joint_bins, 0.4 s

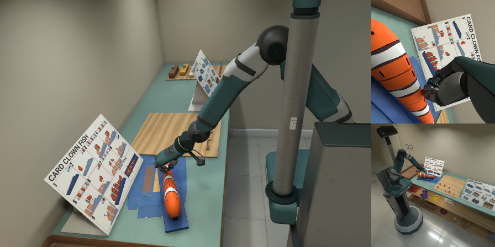R joints -85 31 117 -14 -35, 117 564 958, 36 19 -91, -37 93 5, 0, tips 15 40 124, 24 53 126, 6 53 125. Torso joints 673. Base. Camera -636 293 1637, 83 20 -52, 17 -98 -9

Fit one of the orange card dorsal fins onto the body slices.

128 131 128 125 128 1 128 128 128 128 128 128 128 128 128 128 128 128 128
